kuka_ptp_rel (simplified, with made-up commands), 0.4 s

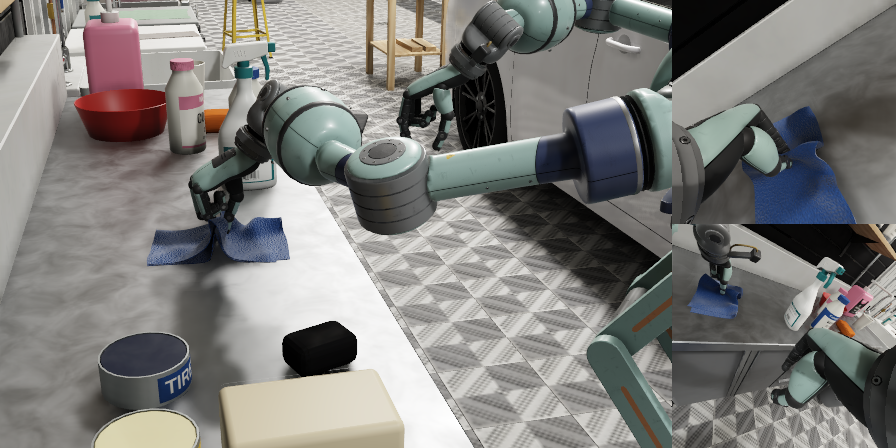R joints 99 35 -93 117 -119 75 -99, 529 -45 1024, 0 9 -100, 99 15 1, 19, tips 15 23 124, 15 71 125, 7 43 74, -10 40 66. L joints 74 30 -69 70 36 -86 83, 727 262 935, 7 -6 -100, -71 -70 0, 0, tips 12 -36 124, 17 -49 125, 7 -45 63, -10 -43 56. Torso joints 391. Camera -75 1180 1419, 50 -78 -37, -85 -53 -1

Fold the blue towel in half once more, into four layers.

R: PTP_REL {A1 -0.04, A2 -0.06, A3 -0.02, A4 -0.15, A5 0.01, A6 -0.06, A7 -0.08}
R: GRIP(19.0)
L: PTP_REL {A1 4.14, A2 0.22, A3 2.66, A4 4.17, A5 1.85, A6 -7.62, A7 -1.16}
L: SET_thumb({thumb_x -1.0, thumb_y 2.2, thumb_z 2.1})
L: SET_index({index_x -0.9, index_y -2.0, index_z 1.5})
